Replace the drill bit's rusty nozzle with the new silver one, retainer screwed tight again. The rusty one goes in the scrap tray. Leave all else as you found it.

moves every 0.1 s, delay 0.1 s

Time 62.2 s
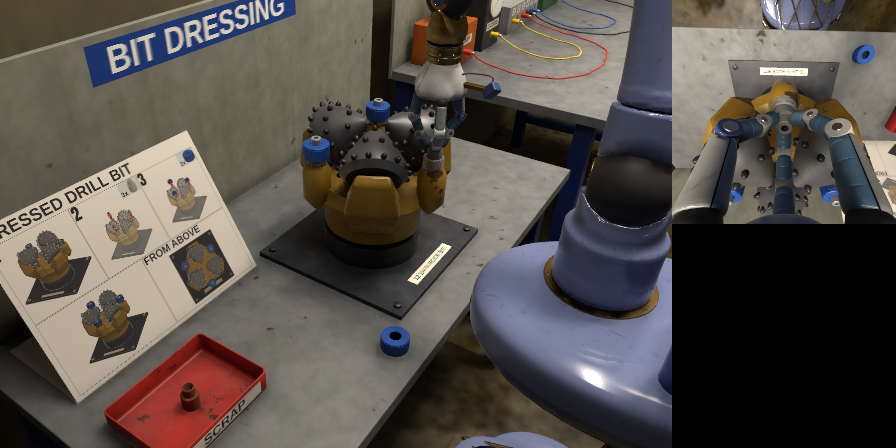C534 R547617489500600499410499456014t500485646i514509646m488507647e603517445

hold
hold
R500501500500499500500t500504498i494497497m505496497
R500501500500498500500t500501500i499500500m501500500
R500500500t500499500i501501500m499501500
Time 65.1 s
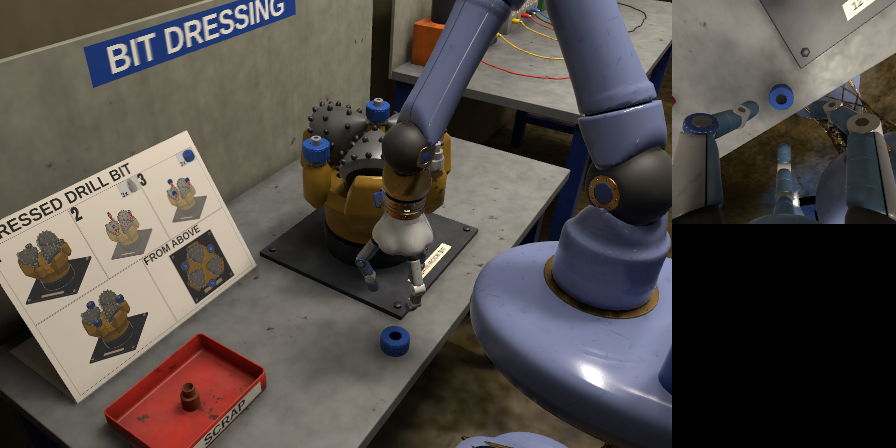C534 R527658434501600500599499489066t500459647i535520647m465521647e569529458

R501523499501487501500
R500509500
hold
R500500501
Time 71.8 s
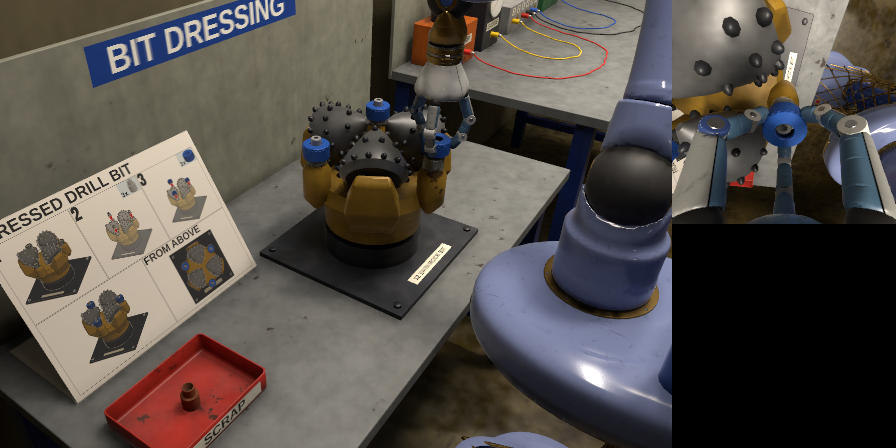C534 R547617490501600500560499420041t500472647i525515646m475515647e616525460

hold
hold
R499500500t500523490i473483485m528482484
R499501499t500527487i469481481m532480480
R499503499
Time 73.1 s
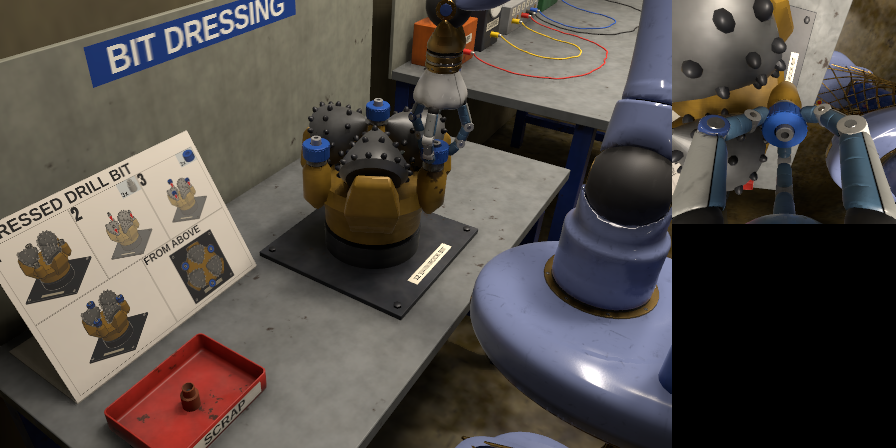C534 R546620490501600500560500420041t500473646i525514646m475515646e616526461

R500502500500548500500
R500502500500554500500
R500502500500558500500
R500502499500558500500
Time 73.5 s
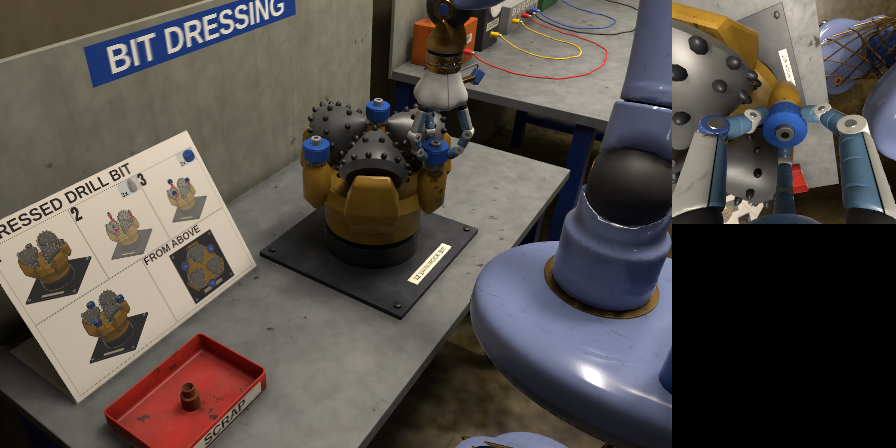C534 R547620490500600500504500400040t500473646i525514646m476515646e609521453

R500501500499557500500i468482481m530479481
R500501500499558500500
R500501500500558500500
R500501500500558500500
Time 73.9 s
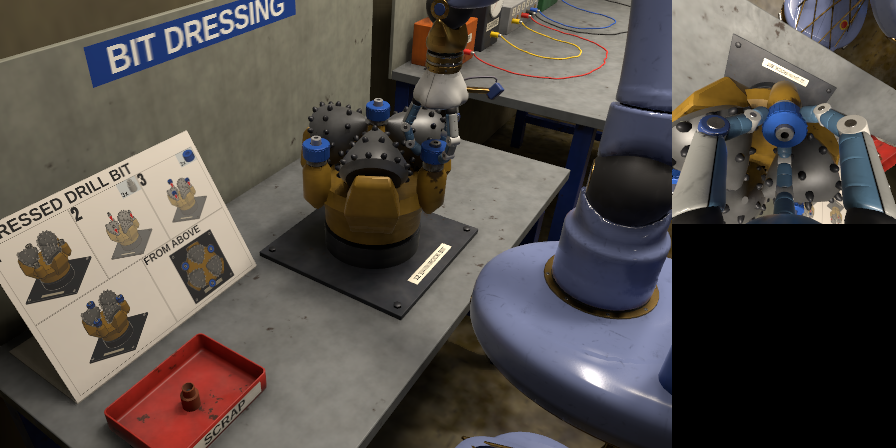C534 R547620489500600499429499430040t500473646i525514646m476515646e602517445

R500501500500558500500
R499501500500558500500
R499501500500558500500
R499501500500558500500
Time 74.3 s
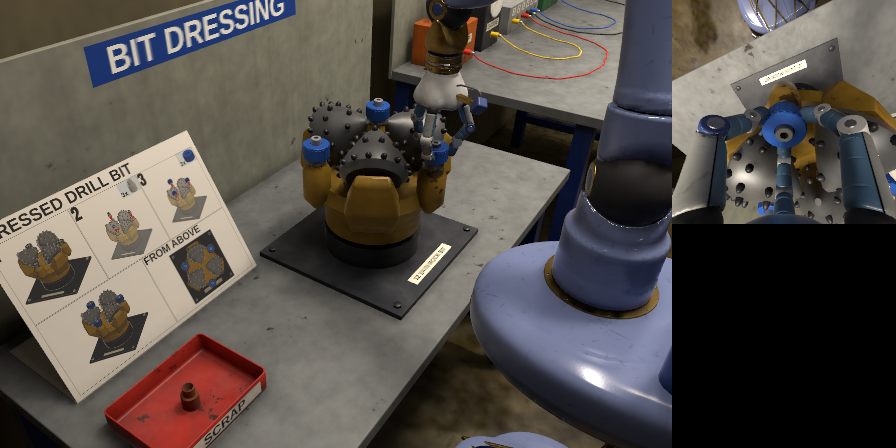C534 R547621489500600500400500505040t500472646i525514646m475515646e597516441

R499500501500558500500e498500499
R499501501500558501500
R500501501500558501500
R500501501500557500500
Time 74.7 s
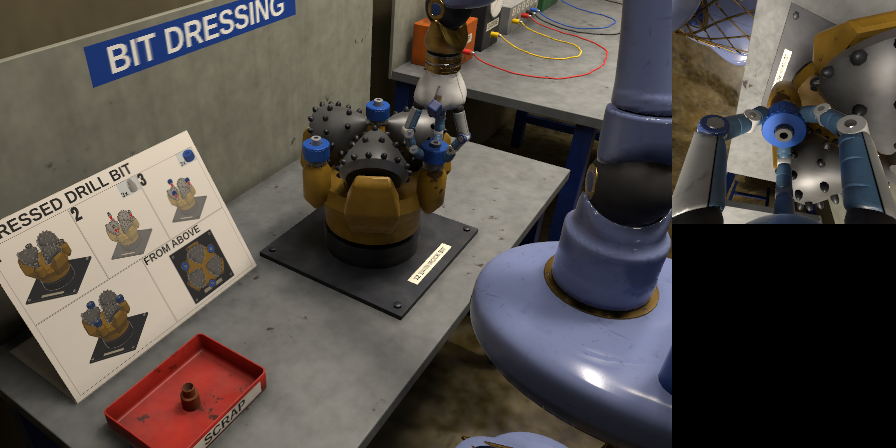C534 R547621488500600500436500577041t500472646i525514646m475514646e596516440

R500500501500557500500
R500500500501558500500
R500500500501559500500
R500500500500557500500
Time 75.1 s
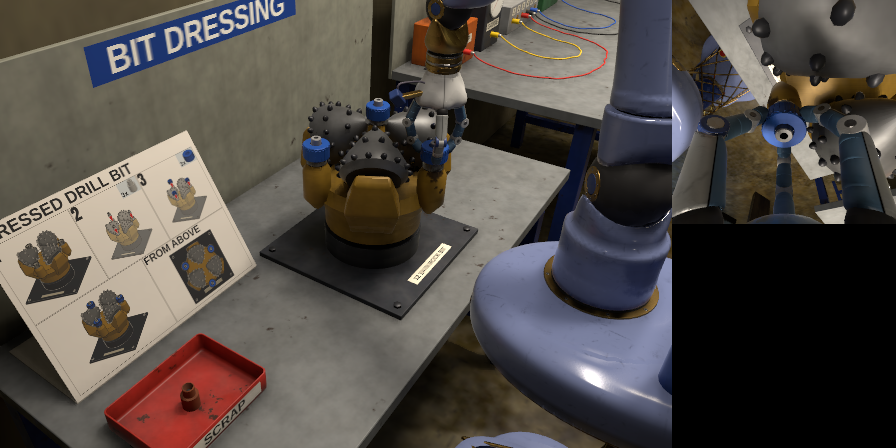C534 R546621488500600500514500599041t500472646i525514646m475514646e594516439

R500500500500557500500
R500500500500557500500
R500500500500557500500
R500500500500558500500
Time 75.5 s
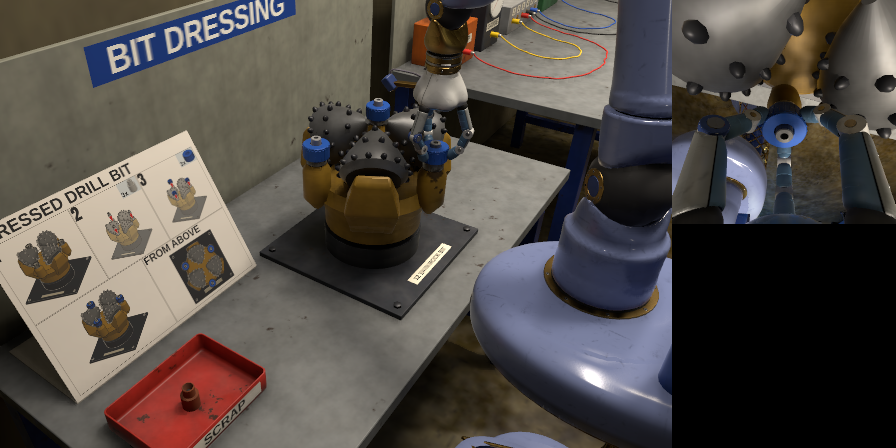C534 R546621489500600500582500557041t500472646i525514646m475514646e593516438

R500500500501557500500e501500501
R500500500501553500500
R500500500500534500500
hold
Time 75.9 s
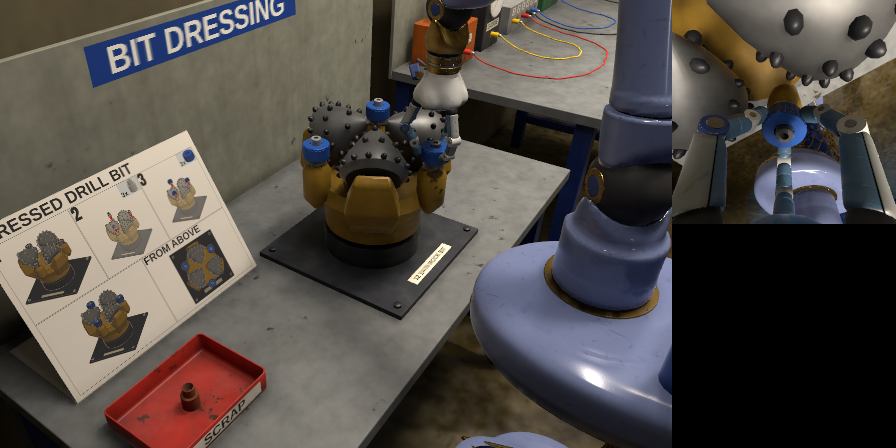C534 R546621489500600501598500479041t500472646i525514646m475514646e593515438

hold
R500500500500500500500
Rt500521491i475487487m524483487
Rt500507498i491495497m509494497
R500500500500499500500t500499500i501500500m500500501
R500501500500498500500t500499500i501500500m499500500
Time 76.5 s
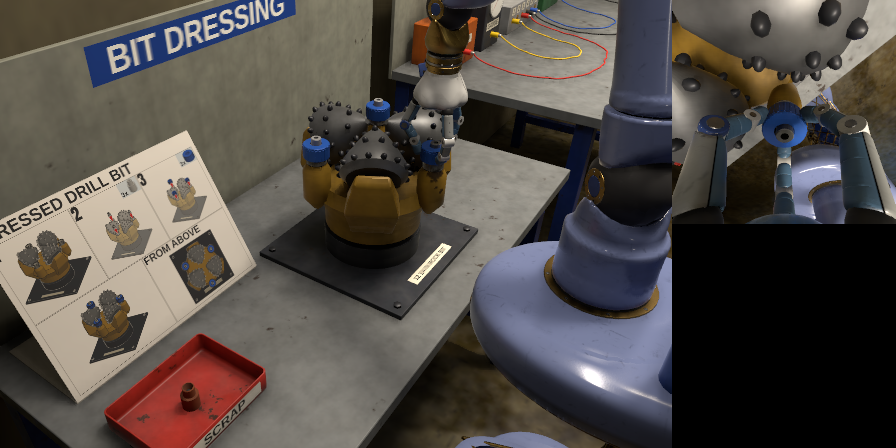C534 R546621489500600500595500469041t500472647i525514646m475515646e593515438

R500501500t500499500i501500500m499501500
R500501500500498499500t500498500i501501500m499501500
R500500500500494500500t500494500i504502500m496503500
R500500500500477500500t500492499i507504500m494504499
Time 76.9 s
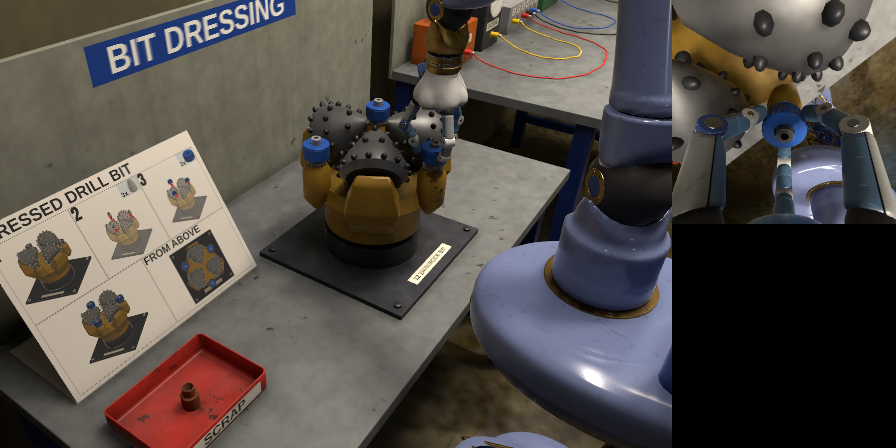C534 R546621489501600500596500471046t500469647i527516646m473516647e593515438

R500500500500459500500i505503500m495503499
R500500500500448500500t500498500m497501500
R500500500500445500500
R500499500500446500500
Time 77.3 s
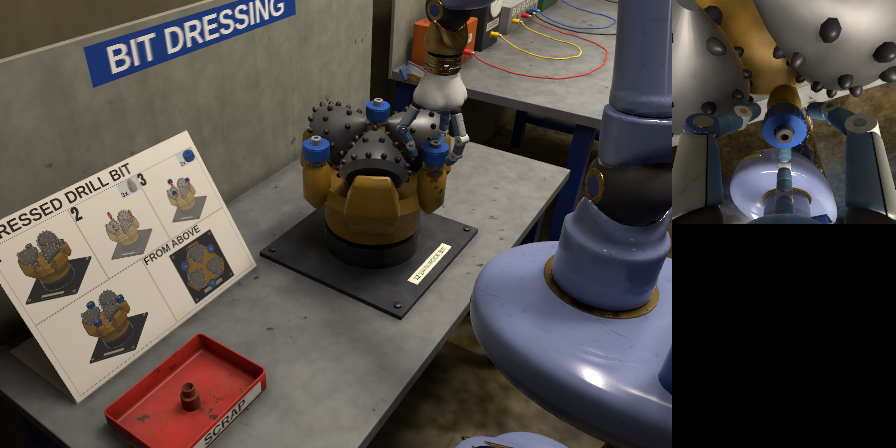C534 R546621489500600501598500521060t500462646i533519646m468519646e593516438

R500499500500446500500
R500500500500446500500
R500500500500445500500
R500500500500445500500
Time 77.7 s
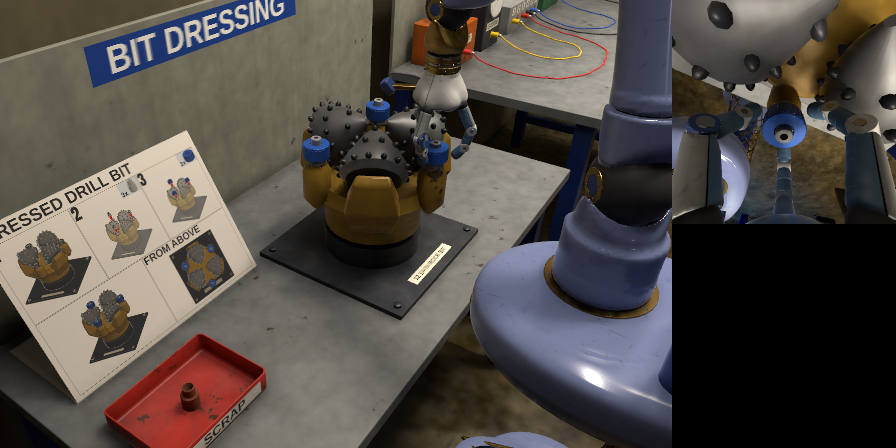C534 R546621489500600501555499584060t500463647i533519646m467519647e594516438

R500500500500446500500e505501505
R500500500500446500500
R500499501500446500500
R500499500500446500500
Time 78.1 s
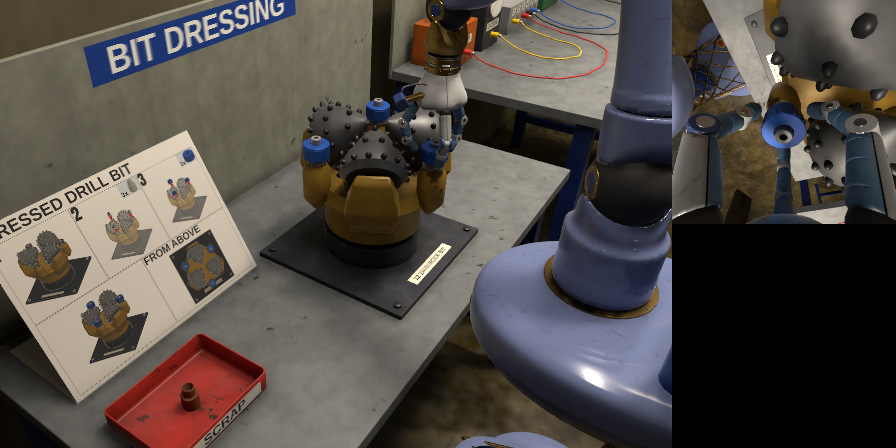C534 R546621488499600501479499598059t500463647i533519646m467519647e595516440

R500499500500446500500
R500500500500446500500
R500500500500446499500
R500500500500446499500e506502507
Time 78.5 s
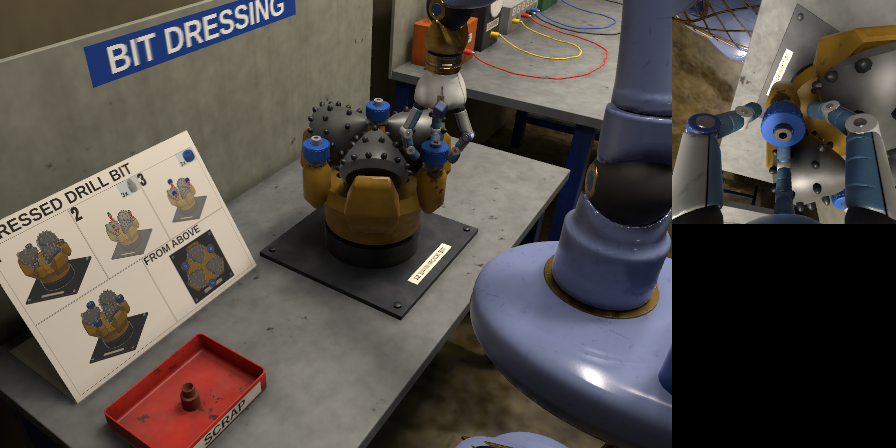C534 R547621489499600500416499555060t500463647i533519646m467519647e596516440

R500499500500446500500
R500499500500447500500
R500500499500446500500
R500500500500445500500e509502509
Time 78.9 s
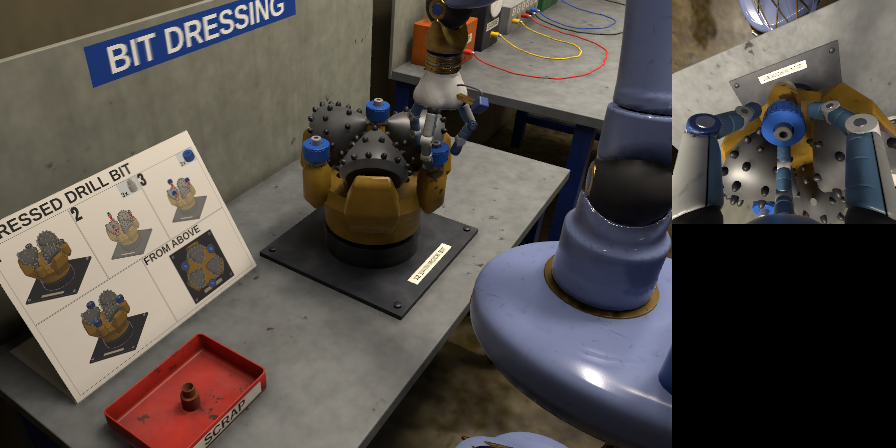C534 R547620489500600500402500480059t500463647i533519646m467519647e599516442

R500499500500446500500
R500499500500447500500
R500500499500450500500
R500500500500468500500
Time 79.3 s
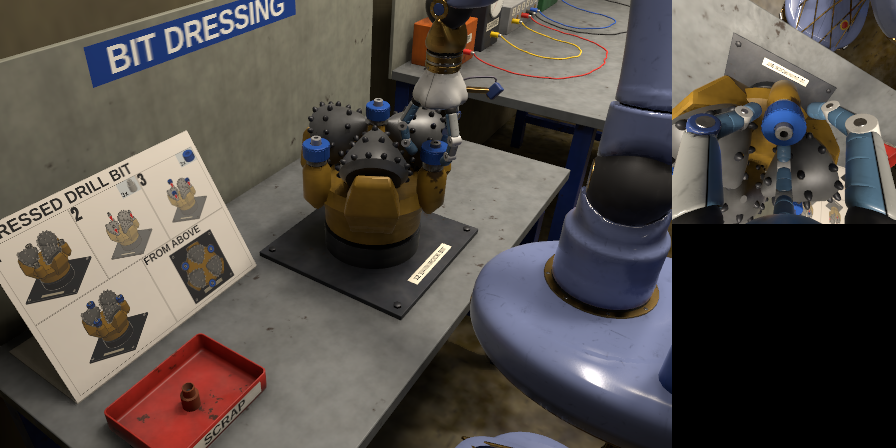C534 R547620489500600500445500416059t500463647i533519646m467519647e602517446

R500499500500488500500
R500499500500498500500
hold
hold
